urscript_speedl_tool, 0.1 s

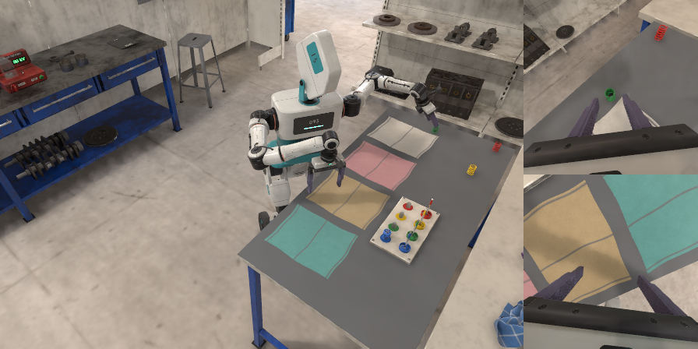R 253 1131 1150, 0 100 0, -97 0 -26, 128. L 904 1133 1641, 56 82 12, 21 0 -98, 56. Base. Camera 2052, -2 67 74, 100 2 0

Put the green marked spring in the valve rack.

speedl(in_tool([0.000, 0.000, 0.000, 0.00, 0.00, 0.00]), a=5) # right
rq_move(0) # right
speedl(in_tool([0.002, -0.001, 0.075, 0.00, 0.00, 0.00]), a=5) # left
rq_move(152) # left
set_base([0.000, 0.000, 0.00])
